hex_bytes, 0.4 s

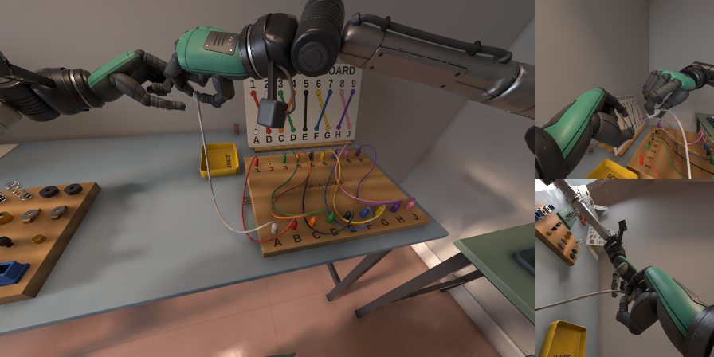R -122 120 333, -43 74 52, -88 -47 -6, 2, tips 18 34 106, 18 56 109, 6 45 63, -10 42 56, -22 42 51. L -160 130 363, 88 47 7, -30 67 -68, 12, tips 15 -28 124, 15 -66 125, 6 -43 74, -10 -40 66, -21 -39 59. Base. Camera 1165, 4 69 73, 100 -6 0

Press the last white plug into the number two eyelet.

7EF76184A86D89C88EFFF8008008008008008008008008008008008008008008007F181B6947A579581FE0A800800800800800800800800800800800800800800800800800800
